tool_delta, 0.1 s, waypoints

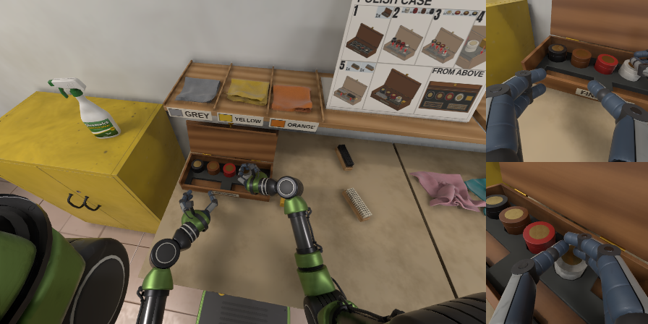R 4 660 454, -40 42 82, 85 -17 50, 0, tips 0 -6 146, 12 5 147, -12 16 149. L -158 641 325, -7 33 94, 100 -1 8, 56, tips 0 37 145, 12 -36 147, -12 -36 147. Base. Camera 1531, 0 80 60, 100 0 0

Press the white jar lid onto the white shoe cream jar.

R503500499501501501500t500502499i500498499m500490498 L500500501501499500499t500499500i500500500m500500500 B500500500
